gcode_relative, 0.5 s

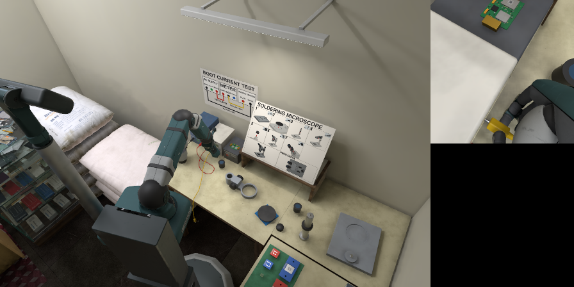R 676 10 852, 49 51 -70, -25 -69 -68, 1, tips 18 35 106, 19 56 108, 7 45 63. Base. Camera -416 -466 2156, 64 26 -72, 28 -95 -9

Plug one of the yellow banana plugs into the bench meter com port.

G91 G1 X5.9 Y-1.8 Z0.7 A-0.2 B0.1 C0.0 S0.0
